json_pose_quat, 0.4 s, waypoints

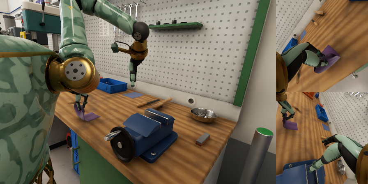R 276 -323 1132, 0 0 -100, 100 0 0, 81, tips 13 -10 103, 18 89 104, 3 90 105. L 420 -69 948, -4 5 -100, -73 68 6, 1, tips 12 -30 106, 18 -43 106, 3 -44 106. Camera -299 -312 1254, 96 -6 -27, -4 -100 6
{"right": {"position": [0.276, -0.323, 1.132], "rotation": [0.001, -0.707, -0.707, 0.000], "gripper": 0.081, "thumb": [0.013, -0.010, 0.103], "index": [0.018, 0.089, 0.104], "middle": [0.003, 0.090, 0.105]}, "left": {"position": [0.420, -0.069, 0.948], "rotation": [0.009, 0.397, -0.917, -0.031], "gripper": 0.001, "thumb": [0.012, -0.030, 0.106], "index": [0.018, -0.043, 0.106], "middle": [0.003, -0.044, 0.106]}}

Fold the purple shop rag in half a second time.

{"right": {"position": [0.277, -0.322, 1.132]}, "left": {"position": [0.423, -0.073, 0.952], "rotation": [0.027, 0.398, -0.915, -0.064], "gripper": 0.000, "thumb": [0.013, -0.037, 0.104], "index": [0.018, -0.040, 0.104], "middle": [0.003, -0.041, 0.105]}}
